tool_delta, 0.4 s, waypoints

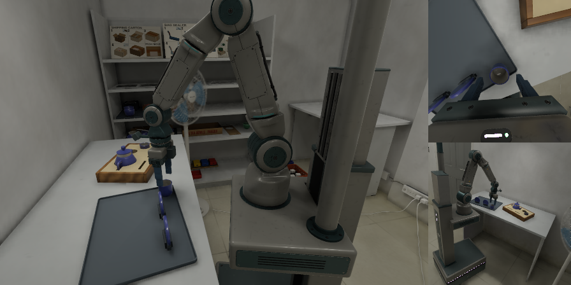R -179 387 673, 0 100 0, 16 0 99, 74. Base. Camera 1244, 0 36 93, 100 1 0

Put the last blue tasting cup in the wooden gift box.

R501498527501500499500 B500500500
